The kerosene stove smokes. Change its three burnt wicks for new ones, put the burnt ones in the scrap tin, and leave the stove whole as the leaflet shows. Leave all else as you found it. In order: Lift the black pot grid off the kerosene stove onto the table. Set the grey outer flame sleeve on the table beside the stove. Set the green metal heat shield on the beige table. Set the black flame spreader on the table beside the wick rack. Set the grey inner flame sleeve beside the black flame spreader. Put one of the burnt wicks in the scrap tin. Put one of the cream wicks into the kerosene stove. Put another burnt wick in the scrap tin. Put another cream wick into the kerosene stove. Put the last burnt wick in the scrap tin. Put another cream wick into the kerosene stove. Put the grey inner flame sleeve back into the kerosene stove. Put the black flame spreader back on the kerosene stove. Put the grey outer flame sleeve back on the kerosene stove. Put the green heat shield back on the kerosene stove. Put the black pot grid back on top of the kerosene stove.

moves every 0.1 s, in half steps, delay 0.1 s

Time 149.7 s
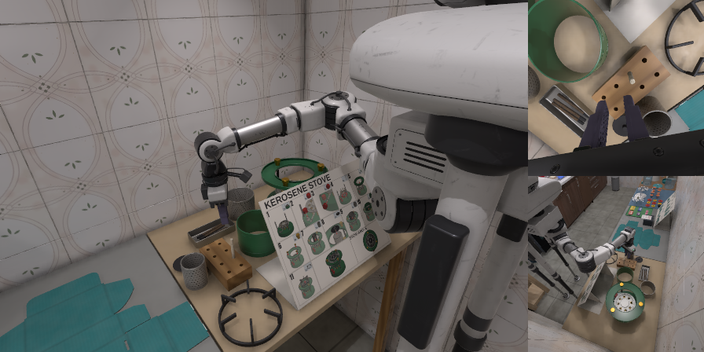C527 R466627427505600503509503400022e548556449

R516532474495510509500
R506540489
R501536496
R501528498
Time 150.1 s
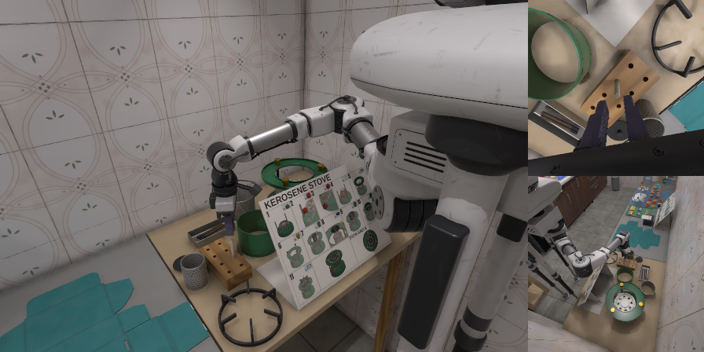C527 R469634423500600501503501400022e554559450

R501514498
hold
R500500500
hold
R500502500500500500495
R500506500
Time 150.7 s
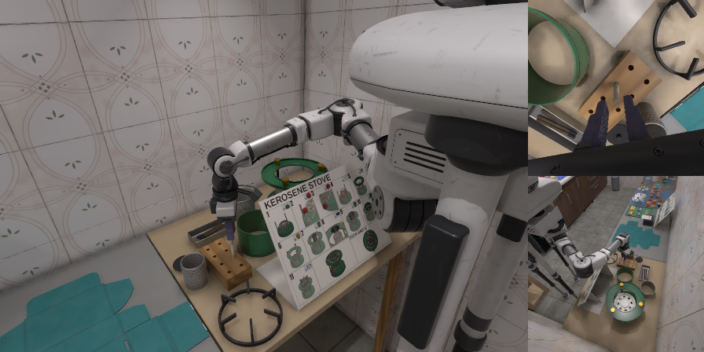C527 R469637422500600500503500400022e554561451

R500514500
R500520500500500500505
R500524500
R499522502
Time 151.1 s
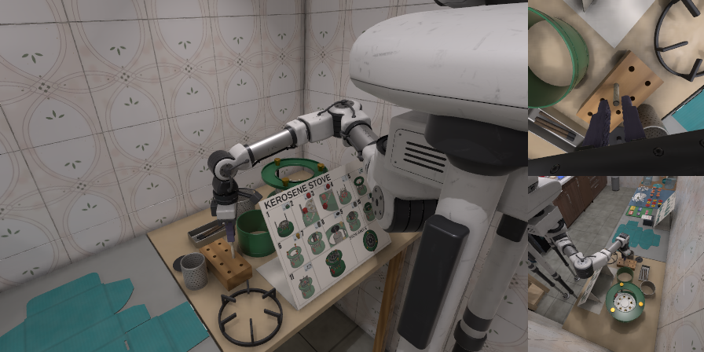C527 R469639422500600500503500400017e553563451

R499518502
hold
hold
hold
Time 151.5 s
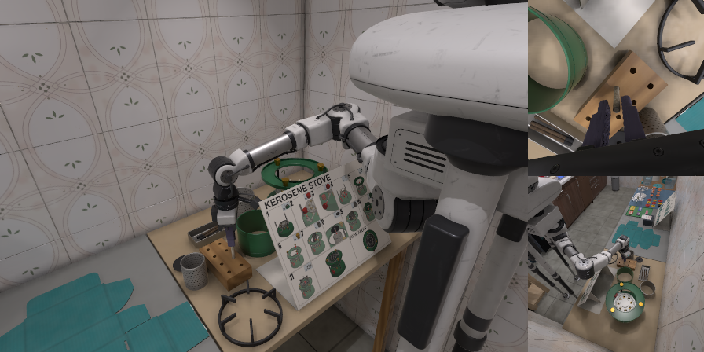C527 R469643422500600500503500400017e553564451

R500500500500500500494
hold
hold
hold
R500500500500500500497
